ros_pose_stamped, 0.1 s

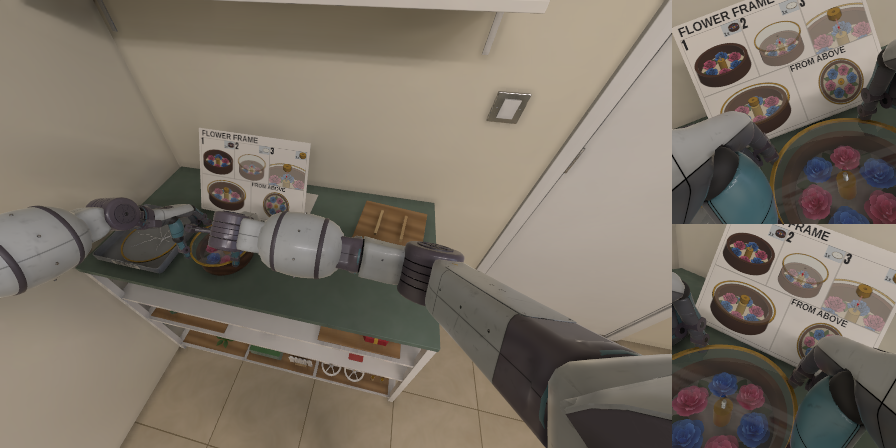R 689 190 68, 9 22 -97, 94 -34 1, 79, tips 20 -12 151, 22 121 155, 8 54 93. L 744 342 64, -7 -22 -97, -94 34 -1, 76, tips 21 10 152, 22 -119 155, 8 -54 93. Base. Head -9 48. Camera 127 -12 732, 67 -11 -74, -16 -99 0
right_pose: {position: {x: 0.6893, y: 0.1903, z: 0.0679}, orientation: {x: -0.814, y: -0.569, z: -0.100, w: 0.063}}
right_gripper: {position: 0.0792}
right_thumb: {thumb_x: 0.0205, thumb_y: -0.0120, thumb_z: 0.1514}
right_index: {index_x: 0.0217, index_y: 0.1207, index_z: 0.1553}
right_middle: {middle_x: 0.0084, middle_y: 0.0545, middle_z: 0.0933}
left_pose: {position: {x: 0.7436, y: 0.3424, z: 0.0641}, orientation: {x: 0.570, y: -0.814, z: 0.070, w: 0.092}}
left_gripper: {position: 0.0764}
left_thumb: {thumb_x: 0.0212, thumb_y: 0.0103, thumb_z: 0.1517}
left_index: {index_x: 0.0217, index_y: -0.1187, index_z: 0.1554}
left_middle: {middle_x: 0.0084, middle_y: -0.0542, middle_z: 0.0928}
base: {forward: 0.0000, left: 0.0000, turn_left: 0.000}
head: {pan: -0.158, tilt: 0.830}

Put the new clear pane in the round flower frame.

right_pose: {position: {x: 0.6906, y: 0.1921, z: 0.0639}, orientation: {x: -0.813, y: -0.569, z: -0.101, w: 0.064}}
right_gripper: {position: 0.0634}
right_thumb: {thumb_x: 0.0261, thumb_y: -0.0050, thumb_z: 0.1528}
right_index: {index_x: 0.0242, index_y: 0.1138, index_z: 0.1570}
right_middle: {middle_x: 0.0084, middle_y: 0.0543, middle_z: 0.0937}
left_pose: {position: {x: 0.7433, y: 0.3362, z: 0.0592}, orientation: {x: 0.567, y: -0.815, z: 0.070, w: 0.093}}
left_gripper: {position: 0.0619}
left_thumb: {thumb_x: 0.0255, thumb_y: 0.0055, thumb_z: 0.1527}
left_index: {index_x: 0.0244, index_y: -0.1088, index_z: 0.1574}
left_middle: {middle_x: 0.0084, middle_y: -0.0542, middle_z: 0.0923}
